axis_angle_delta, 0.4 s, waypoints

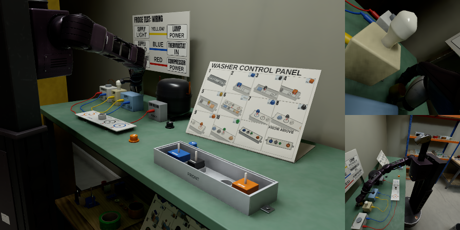R 648 75 30, 17 -2 -98, 65 75 10, 34, tips 12 16 104, 20 62 106, 5 62 106, -9 34 56, -18 33 50. Base. Camera -641 -969 380, 82 51 -26, 53 -85 0

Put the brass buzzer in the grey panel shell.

position: 0.0 0.0 -0.2; rotation: -0.29 -0.78 -0.56 0.2; gripper: 2.3; thumb: 0.0 0.6 0.0; index: 0.0 -0.4 0.0; middle: 0.0 -0.4 -0.1; ring: 0.0 0.0 0.0; little: 0.0 0.0 0.0
base: 0.0 -0.1 0.0
